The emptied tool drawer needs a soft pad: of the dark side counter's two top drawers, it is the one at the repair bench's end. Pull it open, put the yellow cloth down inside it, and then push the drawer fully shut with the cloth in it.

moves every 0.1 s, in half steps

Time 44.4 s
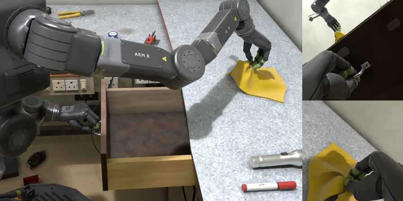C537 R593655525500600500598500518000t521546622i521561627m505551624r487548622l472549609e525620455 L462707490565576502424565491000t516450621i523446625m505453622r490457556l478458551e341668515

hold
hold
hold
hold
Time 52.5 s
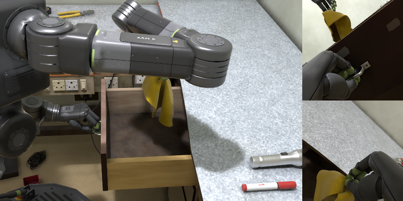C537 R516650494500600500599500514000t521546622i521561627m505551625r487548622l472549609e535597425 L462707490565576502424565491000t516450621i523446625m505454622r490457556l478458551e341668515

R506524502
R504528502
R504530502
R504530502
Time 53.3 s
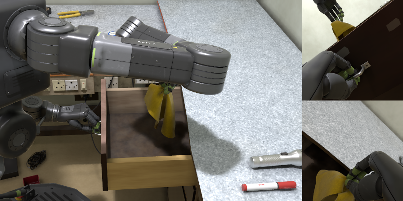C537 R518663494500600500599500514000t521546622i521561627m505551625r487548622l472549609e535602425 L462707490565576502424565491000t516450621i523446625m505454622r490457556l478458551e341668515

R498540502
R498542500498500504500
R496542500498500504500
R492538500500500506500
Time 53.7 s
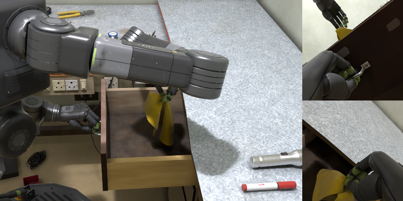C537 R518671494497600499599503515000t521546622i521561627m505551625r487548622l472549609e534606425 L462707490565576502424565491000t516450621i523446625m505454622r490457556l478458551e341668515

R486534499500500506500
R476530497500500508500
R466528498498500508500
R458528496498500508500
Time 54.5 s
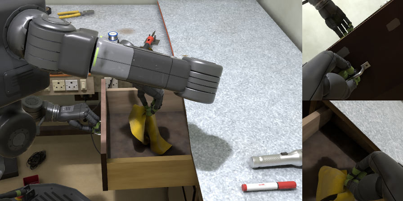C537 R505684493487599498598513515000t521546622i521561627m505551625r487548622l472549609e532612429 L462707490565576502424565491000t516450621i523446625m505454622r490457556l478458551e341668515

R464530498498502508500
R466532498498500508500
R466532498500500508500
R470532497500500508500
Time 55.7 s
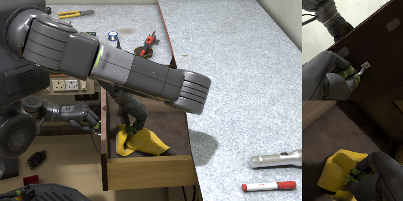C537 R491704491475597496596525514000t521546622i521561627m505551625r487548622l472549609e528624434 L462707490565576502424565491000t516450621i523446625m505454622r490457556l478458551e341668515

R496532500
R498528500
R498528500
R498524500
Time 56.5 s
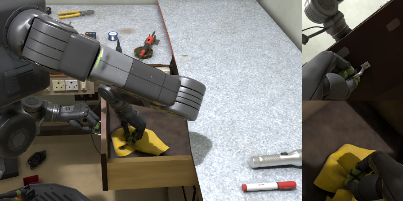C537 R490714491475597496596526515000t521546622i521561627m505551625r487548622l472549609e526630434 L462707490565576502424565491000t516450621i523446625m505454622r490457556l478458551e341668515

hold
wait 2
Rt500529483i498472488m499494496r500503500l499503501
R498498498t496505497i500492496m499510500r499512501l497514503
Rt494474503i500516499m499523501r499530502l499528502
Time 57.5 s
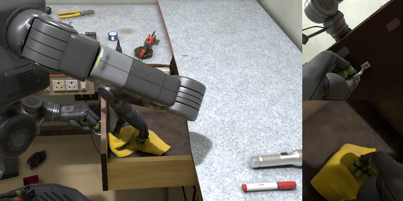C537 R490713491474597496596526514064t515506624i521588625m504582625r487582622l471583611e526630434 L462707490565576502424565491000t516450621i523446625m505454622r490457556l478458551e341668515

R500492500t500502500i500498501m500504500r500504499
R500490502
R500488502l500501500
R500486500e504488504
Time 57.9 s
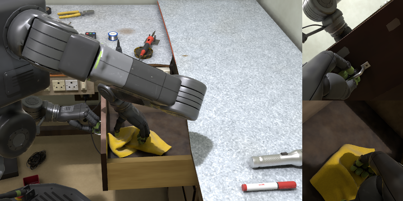C537 R490712491475597496596526514063t515508624i521586625m504586625r487586621l473588609e526629434 L462707490565576502424565491000t516450621i523446625m505454622r490457556l478458551e341668515

R500482500i500499500
R502476500
R502472502
R504466502
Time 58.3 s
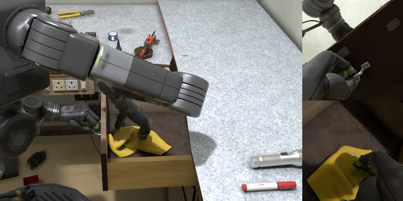C537 R491709491475597496596526514063t515508624i521586625m504586625r487586621l473588609e527626434 L462707490565576502424565491000t516450621i523446625m505454622r490457556l478458551e341668515

R506462502
R508458502
R508456502
R508450502
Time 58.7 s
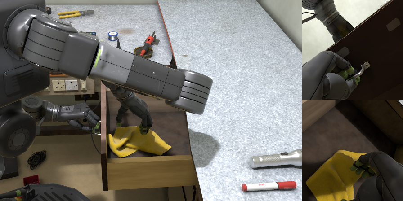C537 R492700492475597496596526514063t515508624i521585625m504586625r487586621l473588609e529623432 L462707490565576502424565491000t516450621i523446625m505454622r490457556l478458551e341668515

R510450502e512470495
R506466502
hold
R500498500
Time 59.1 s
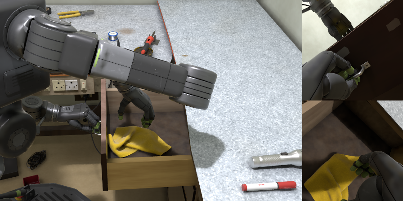C537 R494694492474597496596526514063t515508624i521585625m504586625r487586621l473588609e530619432 L462707490565576502424565491000t516450621i523446625m505454622r490457556l478458551e341668515

hold
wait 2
R502488502t500498500i500502500m500502500r500503500l500502499
R504476502500500498500t500492500i500508500m500507500r500508500l500507498
R508466502t500487500i500513500m500513500r500512500l499511496
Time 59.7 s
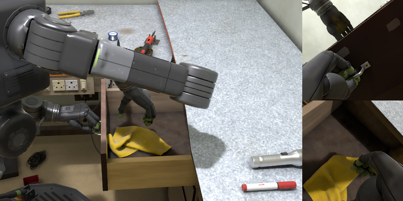C537 R495691492475597496596525514073t515503624i521591626m504591625r487592622l473593608e531618431 L462707490565576502424565491000t516450621i523446625m505454622r490457556l478458551e341668515

R508462502500500498500t500484499i500513500m500516500r500513500l499512495
R512458499500500496500t500487499i500509500m500513500r500512500l500509495
R514452499500498496500i500507499r500508500
R518450499500498494500
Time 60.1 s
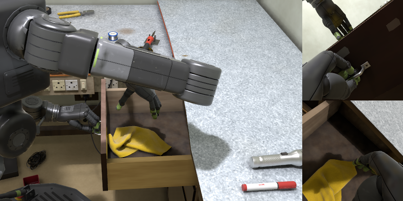C537 R497684492477597497596523515096t515488623i521603625m504606626r487605622l473601604e532614430 L462707490565576502424565491000t516450621i523446625m505454622r490457556l478458551e341668515

R520448501500498494500
R522446501500496494500
R528444499502494494500e507460482
R532444497502492492500
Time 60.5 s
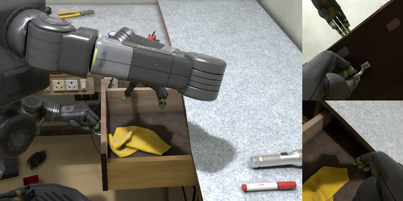C537 R503673492482598497597519518096t515487623i521606624m504606625r487606622l473601604e533608427 L462707490565576502424565491000t516450621i523446625m505454622r490457556l478458551e341668515

R534444494502490492500
R538444494502490492500
R542444496502488490500
R542448496502488490500
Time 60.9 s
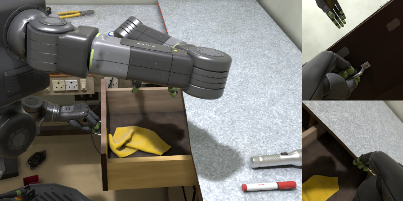C537 R511662491488599497596512525096t515487623i521606624m504606625r487606622l473601604e534602420 L462707490565576502424565491000t516450621i523446625m505454622r490457556l478458551e341668515

R542450494502488492500
R542452492502488492500
R542454490502488492500
R542458490504488492500
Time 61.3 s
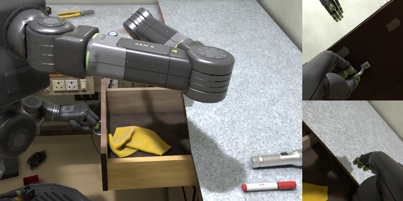C537 R519653489493600497594507533096t515487623i521606624m504606625r487606622l473601604e534597412 L462707490565576502424565491000t516450621i523446625m505454622r490457556l478458551e341668515

R540460492504490494500
R540464492502490494500
R538466492502490494500
R534470492502490494500
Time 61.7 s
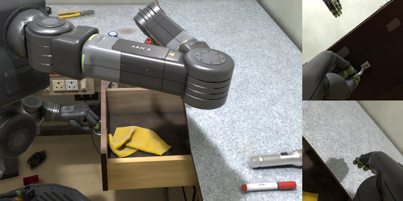C537 R527647487497600499592503540096t515487623i521606624m504606625r487606622l473601604e532594403 L462707490565576502424565491000t516450621i523446625m505454622r490457556l478458551e341668515

R530474493502492496500
R526478495502492496500
R522482495502494496500
R512488497
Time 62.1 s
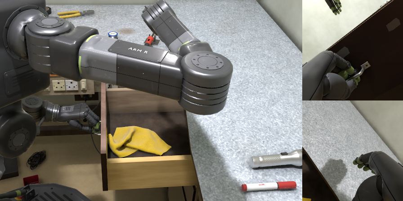C537 R533643486500600500590500544096t515487623i521606624m504606625r487606622l473601604e530593398 L462707490565576502424565491000t516450621i523446625m505454622r490457556l478458551e341668515

hold
hold
hold
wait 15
L506496502
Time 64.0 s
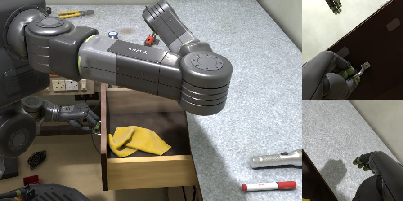C537 R533643486500600500590500544096t515487623i521606624m504606625r487606622l473601604e530593397 L462707490565576502424565491000t516450621i523446625m505454622r490457556l478458551e341668515

L514496501
R500498500 L522494503i496520490
L528494505
L534494506
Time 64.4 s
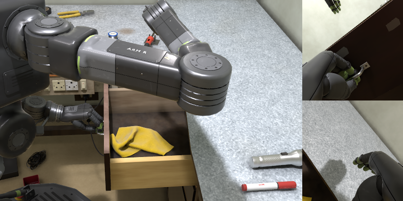C537 R533642486500600500590500544096t515487623i521606624m504606625r487606622l473601604e530593397 L466708490565576502424565491000t516451621i523447625m505454621r490457556l478458551e344669515

L534492506
L536492506
L536494506
L540492506
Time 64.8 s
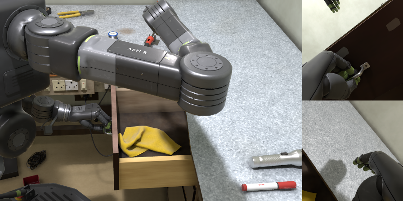C537 R533642486500600500590500544096t515487623i521606624m504606625r487606622l473601604e530593397 L472708491565576502424565491000t516451621i523447625m505454621r490457556l478458551e350670515

L540492504
L542494506
L544494506
L546492506
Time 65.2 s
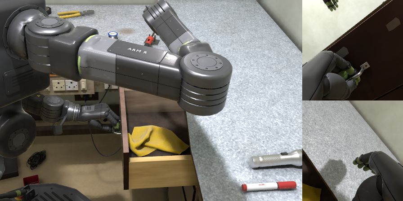C537 R533642486500600500590500544096t515487623i521606624m504606625r487606622l473601604e530593397 L480708492565576502424565491000t516451621i523447625m505454621r490457556l478458551e356671515

L548492508e551502512
L550492508
L550492508
L548492506
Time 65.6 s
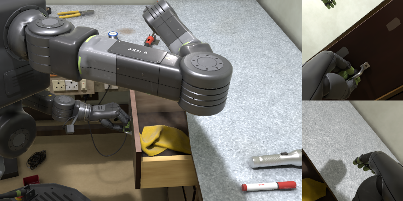C537 R533643486500600500590500544096t515487623i521606624m504606625r487606622l473601604e530593397 L489708493565576502424565491000t516451621i523447625m505455621r490457556l478458551e365672516

R498498502 L548492506
L548492508
L550492508
L550492506
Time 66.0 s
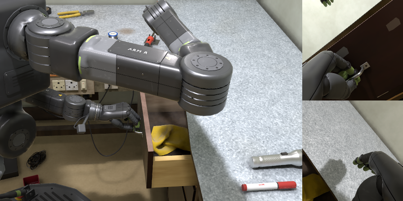C537 R533643486500600500590500544096t515487623i521606624m504606625r487606622l473601604e530593397 L498708494565576502424565491000t516451621i523447625m505455621r490457556l478458551e373672515

L548492506
L548492506
L546490506
L546490506e550488500
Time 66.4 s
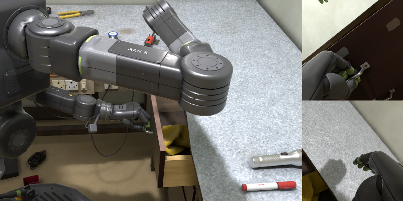C537 R533643486500600500590500544096t515487623i521606624m504606625r487606622l473601604e530593397 L506708495565576502424565491000t516451621i523447625m505455621r490457556l478458551e381671513

L546492506e548488502
L546492506e550484506
L544492506e551482512
L540492506e551478516
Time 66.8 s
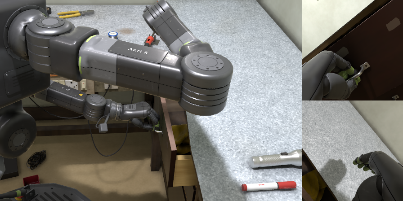C537 R533643486500600500590500544096t515487623i521606624m504606625r487606622l473601604e530593397 L514708496565576502424565491000t516451621i523447625m505455621r490457556l478458551e390668514

L540492504e551478516
L538492504e547478512
L536490504e544480506
L532490505e538480502
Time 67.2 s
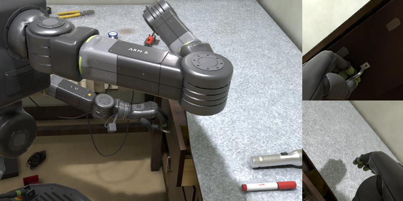C537 R533643486500600500590500544096t515487623i521606624m504606625r487606622l473601604e530593398 L521708497565576502424565491000t516451621i523447625m505455621r490457556l478458551e398665516

L530490503e536480502
L528490503e534482502
L524490503e532482501
L516490503e522488501
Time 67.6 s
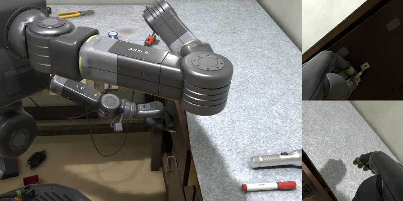C537 R533643486500600500590500544096t515487623i521606624m504606625r487606622l473601604e530593398 L525708497565576502424565491000t516451621i523447625m505455621r490457556l478458551e404662516

hold
hold
hold
hold
L504490500
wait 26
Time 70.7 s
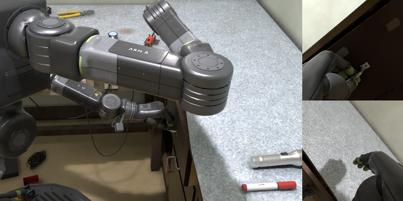C537 R533643486500600500590500544096t515487623i521606624m504606625r487606622l473601604e530593398 L526708497565576502424565491000t516451621i523447625m505455621r490457556l478458551e405661517

Le515486515
Le523476529
L504490502e530470535
Le529470531
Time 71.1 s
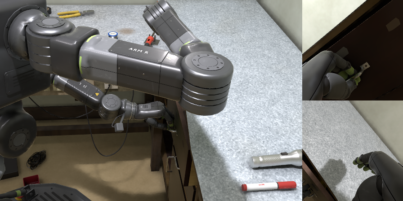C537 R533643486500600500590500544096t515487623i521606624m504606625r487606622l473601604e530593398 L526708497565576502424565491000t516451621i523447625m505455621r490457556l478458551e407658521

Le529468529
Le531468525
L508490502
L512490503
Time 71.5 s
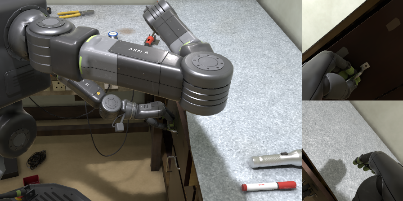C537 R533643486500600500590500544096t515487623i521606624m504606625r487606622l473601604e530593398 L526708497565576502424565491000t516451621i523447625m505455621r490457556l478458551e412653525

L516490503
L516490503
L516490503
L516488503
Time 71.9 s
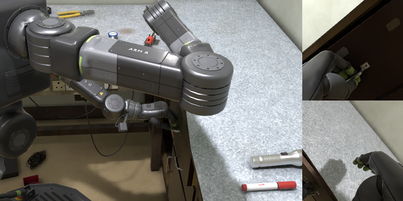C537 R533643486500600500590500544096t515487623i521606624m504606625r487606622l473601604e530593398 L529708498565576502424565491000t516451621i523447625m505455621r490457556l478458551e414652524

L516488503
L516488503
L516488503
L516488503
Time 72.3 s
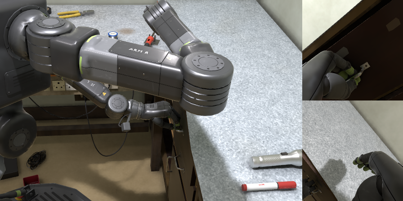C537 R533643486500600500590500544096t515487623i521606624m504606625r487606622l473601604e530593398 L531708498565576502424565492000t516451621i523447625m505455621r490457556l478458551e416652522

L514488503
L512488503
L512488503
L512488503
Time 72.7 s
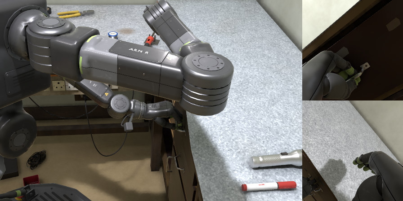C537 R533643486500600500590500544096t515487623i521606624m504606625r487606622l473601604e530593398 L533708498565576502424565491000t516451621i523447625m505455621r490457556l478458551e418651520

L510488504
L510488504
L508488504
L508488504
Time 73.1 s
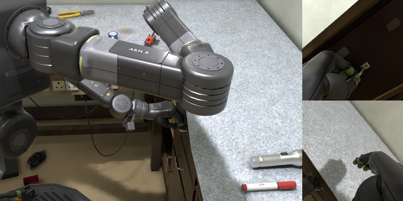C537 R533643486500600500590500544096t515487623i521606624m504606625r487606622l473601604e530593398 L534708498565576502424565492000t516451621i523447625m505455621r490457556l478458551e419650519

L508488504
L508488504
L508488504
L508488504e514486499
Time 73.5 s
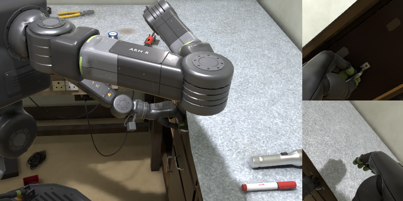C537 R533643486500600500590500544096t515487623i521606624m504606625r487606622l473601604e530593398 L535708498565576501424564491000t516451621i523447625m505455621r490457556l478458551e420650518

Le514486499
hold
L498496500500500500500
hold
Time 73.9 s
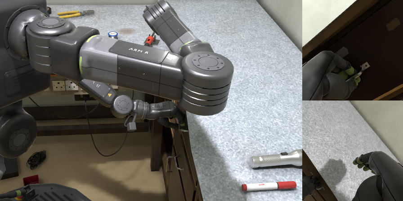C537 R533643486500600500590500544096t515487623i521606624m504606625r487606622l473601604e530593398 L535708498565576501424565492000t516450621i523447625m505455621r490457556l478458551e421648518

hold
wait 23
Lt504476486i497514494m500508495
Lt501493497i499504499m500503499
L498494500t500501500i500499500m500499500e496506496
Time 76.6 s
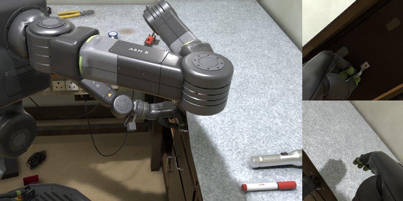C537 R533643486500600500590500544096t515487623i521606624m504606625r487606622l473601604e530593398 L535708498565576501424564492000t516451621i523446625m505455621r490457556l478458551e421648518

Lt500502500m500498500
Lt499510501i500493499m500488502r500501502l500500503
Lt499513502i500494500m501486503r500502506l501502505
Lt498514503m501487504r500501504l501503504
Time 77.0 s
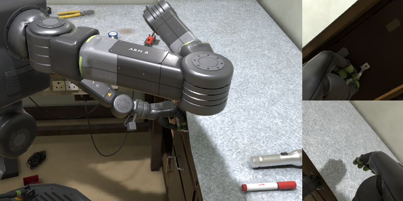C537 R533643486500600500590500544096t515487623i521606624m504606625r487606622l473601604e530593398 L535707498565576501424564492000t516459622i523441624m505449621r490458559l478459554e420649518

Li500497501m501487504r501503504l501502504
Lt500504501i500497501m501486505r500502504l500501504
Lm502484505r500501503l500500503
Lm502483505r500500502
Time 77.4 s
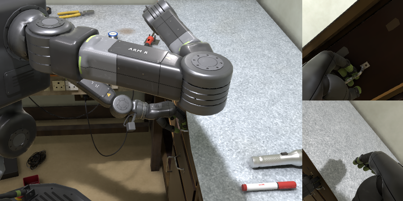C537 R533643486500600500590500544096t515487623i521606624m504606625r487606622l473601604e530593398 L535708498565576501424564491010t515467624i523439625m506446622r490461564l478461559e420650518

L502494500t500501500m502482505r500499502
L500492500i501498500m502481506e496504498
L500490500i500499500m502480506e492508500
L500488500i500501500m501480506e492508500
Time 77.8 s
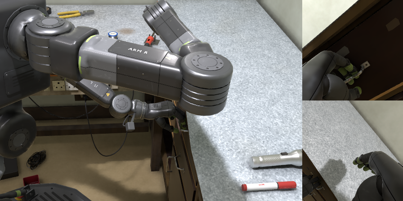C537 R533643486500600500590500544096t515487623i521606624m504606625r487606622l473601604e530593397 L534708498564576502424564491014t515468624i524437626m507442624r490460566l478461559e418651518

L500486500m501480505e492506500
L500484500e492506500
L500486500m501481504
L500484500
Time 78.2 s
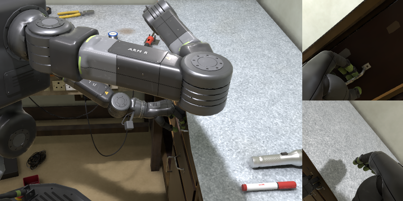C537 R533643486500600500590500544096t515487623i521606624m504606625r487606622l473601604e530593397 L533706498565576502424564491015t515468624i524438626m507437626r490460566l478461559e416653519

L500482500m500484503
L500482502
L500482502m500486502
L498482502m500488502
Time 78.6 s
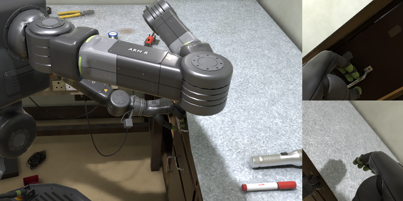C537 R533643486500600500590500544096t515487623i521606624m504606625r487606622l473601604e530593398 L533704498565576501424565491017t515468624i524438626m506434626r490460566l478461559e415653521

L494480502
L488480501m500491502
L480480501m500494501
L474480499m500498500
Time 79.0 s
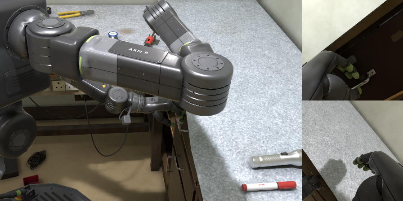C537 R533643486500600500590500544096t515487623i521606624m504606625r487606622l473601604e530593398 L531700498565576502424565491022t515468624i524438626m506426628r490460566l478461559e413653525

L466480498m500508498
L464480498m500511498
L474488499m500509498
L488494501m500505499
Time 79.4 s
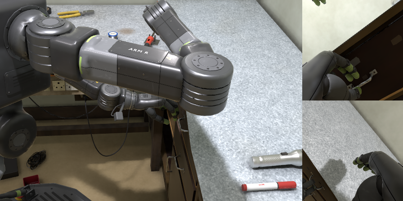C537 R533643486500600500590500544096t515487623i521606624m504606625r487606622l473601604e530593398 L525697498565576502424564492017t515468624i524438626m506436626r490460566l478461559e408654530

L498496498
hold
hold
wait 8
L494496500t500505500i500495500m500495500
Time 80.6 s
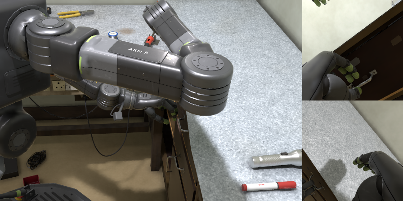C537 R533643486500600500590500544096t515487623i521606624m504606625r487606622l473601604e530593398 L525697497565576502424564492016t515468624i524438626m506438625r490460566l478461559e408654530

L490492500500500502500t500511500i500490500m500490500
L488490501t500515500i500485500m500485500
L486486501500500502500t500517500i500483500m500483500
L482484499500498504500t500517500i500483500m500483500
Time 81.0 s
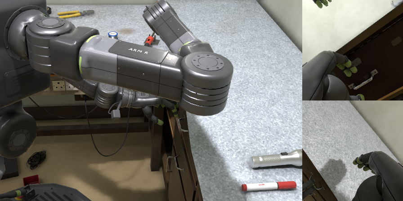C537 R533643486500600500590500544096t515487623i521606624m504606625r487606622l473601604e530593398 L523695497563577502423563491052t515487625i524419626m506419626r490460566l478461559e407653532

L480482499t500518500i500483500m500483500
L478482499500498504500t500518500i500483500m500483500e499486522
L478482499502500504500t500517498i500487499m500483499e499484524
L478476499502500506500i500490498e499484524
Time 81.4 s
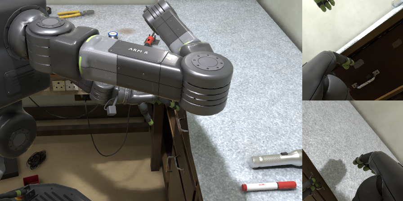C537 R533643486500600500590500544096t515487623i521606624m504606625r487606622l473601604e530593398 L519692497561579503421561491096t515509624i524399626m506397625r490460566l478461559e406651536

L476478499500500506500e495488522
L476474501500498506500
L476476501500498506500
L478474501500500506500
